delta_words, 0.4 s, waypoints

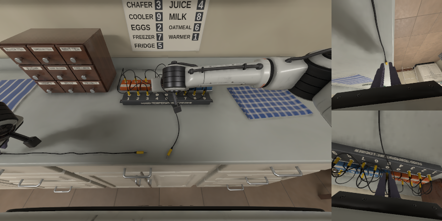R 4 365 442, -7 71 70, -100 0 -10, 9. L -582 400 158, -71 71 -1, 2 0 -100, 17. Base. Head 0 50. Camera 450, 0 77 64, 100 0 0

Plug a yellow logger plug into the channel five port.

R right 1 down 7 tipaway 0 close 9 L left 1 down 1 B500500500
